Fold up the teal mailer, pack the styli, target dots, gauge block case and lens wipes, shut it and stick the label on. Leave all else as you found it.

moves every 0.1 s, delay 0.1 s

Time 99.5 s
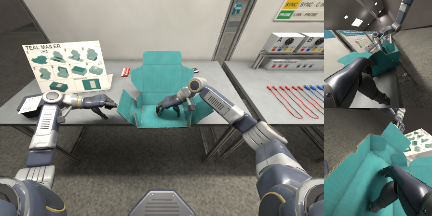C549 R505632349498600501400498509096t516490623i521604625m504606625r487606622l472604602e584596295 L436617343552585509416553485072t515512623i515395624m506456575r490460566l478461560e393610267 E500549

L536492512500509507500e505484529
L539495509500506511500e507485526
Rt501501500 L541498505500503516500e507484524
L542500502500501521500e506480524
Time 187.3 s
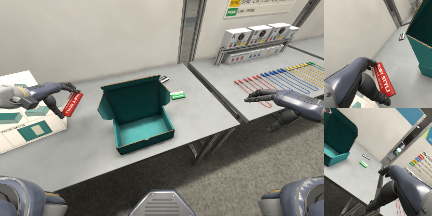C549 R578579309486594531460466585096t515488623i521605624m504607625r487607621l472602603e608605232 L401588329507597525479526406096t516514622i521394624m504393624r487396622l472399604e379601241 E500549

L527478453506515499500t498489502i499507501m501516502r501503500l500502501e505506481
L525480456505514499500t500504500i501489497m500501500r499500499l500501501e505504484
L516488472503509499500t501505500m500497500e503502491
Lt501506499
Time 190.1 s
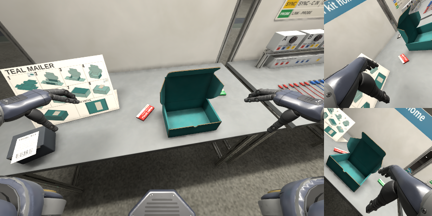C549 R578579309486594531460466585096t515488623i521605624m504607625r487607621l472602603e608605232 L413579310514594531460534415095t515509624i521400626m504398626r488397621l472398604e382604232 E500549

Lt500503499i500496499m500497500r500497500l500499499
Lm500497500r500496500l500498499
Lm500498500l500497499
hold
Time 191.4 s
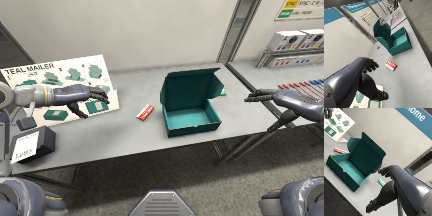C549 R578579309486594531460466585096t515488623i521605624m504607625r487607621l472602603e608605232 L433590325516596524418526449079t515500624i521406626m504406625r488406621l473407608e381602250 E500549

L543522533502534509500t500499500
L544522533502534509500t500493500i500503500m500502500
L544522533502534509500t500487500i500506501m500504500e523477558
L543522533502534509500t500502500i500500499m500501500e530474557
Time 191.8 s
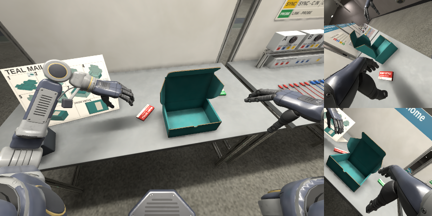C549 R578579309486594531460466585096t515488623i521605624m504607625r487607621l472602603e608605232 L452600340513597518401514498072t515495625i521408626m504408625r488407621l472406607e386596275 E500549

L542522532502534509500i500498500m500499500
L539524530502532508500
L527535520502521505500i500499500
L513544509502510502500
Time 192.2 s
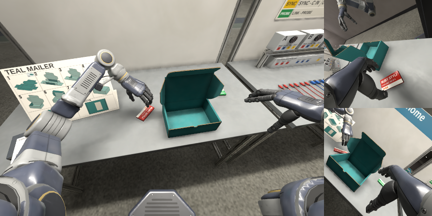C549 R578579309486594531460466585096t515488623i521605624m504607625r487607621l472602603e607605231 L469611353509599514411502546075t515498625i521407626m504408625r488407621l472406607e403585298 E500549

L503536503e507512499
L499522500e501506498
L499510499
hold
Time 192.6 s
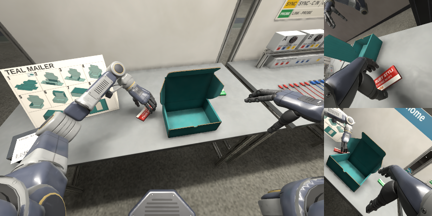C549 R578579309486594531460466585096t515488623i521605624m504607625r487607621l472602603e608605231 L471625355509599515413500550075t515498625i521408625m504408625r488407621l472406607e408589300 E500549

hold
hold
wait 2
L498499499
hold
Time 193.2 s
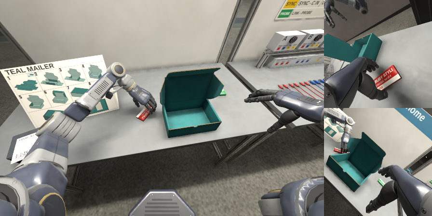C549 R578580309485594531460466585096t515488623i521605624m504607625r487607621l472602603e608605231 L471625355509598515413500550075t515498625i521408625m504408625r488407621l472406607e408589300 E500549

hold
hold
L500508502t500499500i500501500m500501500r500503500l500503501
L500516504t500493500i500504500m500502500r500506500l500505502
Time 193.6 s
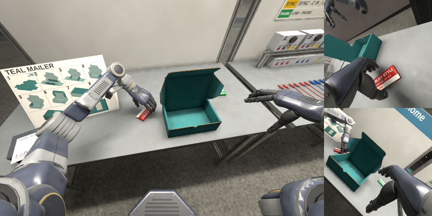C549 R578580309485594531460466585096t515488623i521605624m504607625r487607621l472602603e607605231 L471625355509598515413500550075t515498625i521408625m504408625r488407621l472406607e408589300 E500549

L500518502t500497500i500505500m500505500
L500514500t500497500i500505500m500505500
L499507499t500496500m500502500
Lt501486499i500507500m500503500r500501500
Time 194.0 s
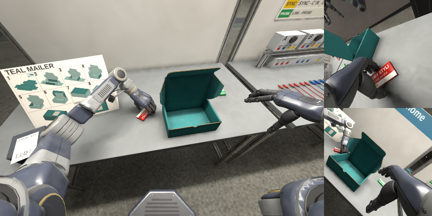C549 R578580309486594531460466585096t515488623i521605624m504607625r487607621l472602603e607605231 L471632356509598515413500550066t515494625i521413625m504413625r488412621l472411609e410592299 E500549

Lt501477498i500512500m500506500
Lt500504500i501500500m500501500
Lm500498500
Lt499515500i501495500
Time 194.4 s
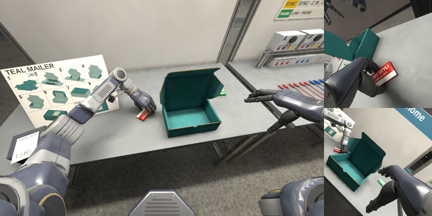C549 R578580309485594531460465585096t515488623i521605624m504607625r487607621l472602603e607605231 L471632357509598515413501550053t515484625i521417625m504416625r488413621l472411609e410592299 E500549

Lt500506500
Lt500498500i500501500m500503500r500503500l500501500
Lt500488500i500512500m500511500r500511500l500509500
Lm500512500r500512500l500511500
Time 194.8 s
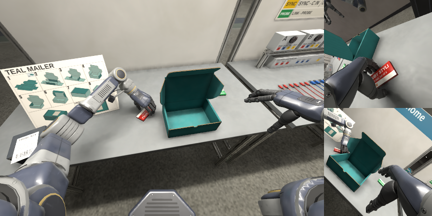C549 R578580309485594531460466585096t515488623i521605624m504607625r487607621l472602603e607605231 L471632357509598515413501550061t515492625i521416625m504416625r488415621l472412610e410592299 E500549

Lt500489500i500511500m500507500r500506500l500510499
Lt500502500i500502500m500500499r500505500l500503500
Lt500494499i500503499m500502499r500504500l500504500
Lt501485497i500508499m500505499
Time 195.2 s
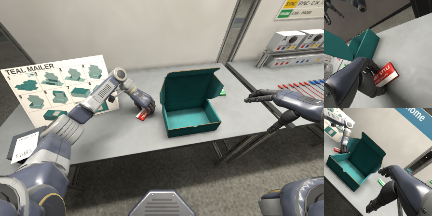C549 R578580309485594531460465585096t515488623i521605624m504607625r487607621l472602603e607605232 L471632357509598515413501550048t515486625i521423626m504422625r488426621l472423609e410592299 E500549

Lt502477495i500512498m500507499
Li500512498
Lt501478495i500515497m500509498r500505500l500502500
hold
Li500514498
hold
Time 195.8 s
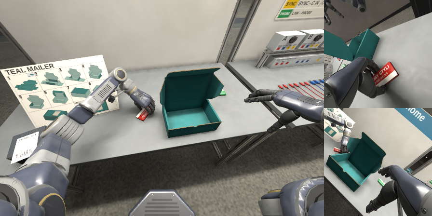C549 R578580309485594531460465585096t515488623i521605624m504607625r487607621l472602603e607605232 L471632357510598515413501550045t516483624i521424625m504424625r487428622l473428609e410592299 E500549

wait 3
L496481492500497501500
L494462483500493501500
L498461470500484501500t499477495r500504499e473500483
L503470459499474500500e470509473
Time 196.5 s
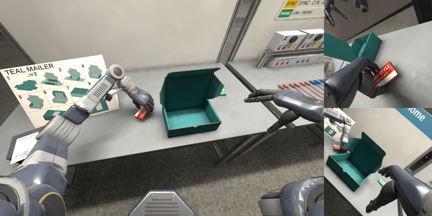C549 R578580309485594531460466585096t515488623i521605624m504607625r487607621l472602603e607605231 L470624353508598516411500546045t516483624i521424625m504424625r487428622l473428609e406591297 E500549

L506474453499468499500e473513469
L508474451500466499500
L511475452500466500500
L515477455499466500500
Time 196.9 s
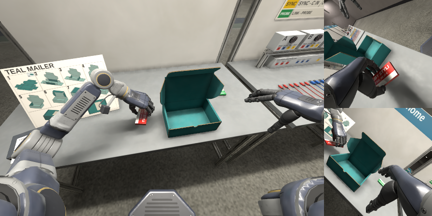C549 R578579309486594531460466585096t515488623i521605624m504607625r487607621l472602603e608605232 L472612335500598518400500502045t516483624i521424625m504424625r487428622l473428609e394595285 E500549

L525480463499466500500
L535484472499466500500
L544486479499466500500
L549487484499465499500
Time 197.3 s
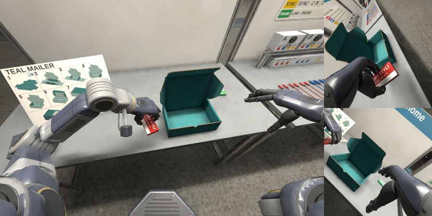C549 R578579309486594531460466585096t515488623i521605624m504607625r487607621l472602603e608605232 L482603319491598516412499452045t516483624i521424625m504424625r487428622l473428609e397590291 E500549

L551489492500467499500e575462548
L551491500501471500500e571452536
L549494511501475500500e561452523
L546496522500479499500e553469511
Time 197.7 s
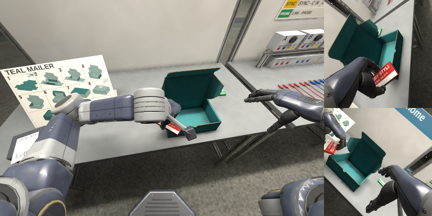C549 R578580309486594531460466585096t515488623i521605624m504607625r487607621l472602603e607605231 L504599315485598509444499417045t516483624i521424625m504424625r487428622l473428609e426573312 E500549

L544498529500481499500e552486503
L543501531500482499500e549493499
L533510532500487499500t498477495r501505498e536499497
L521520535501493499500e520507497
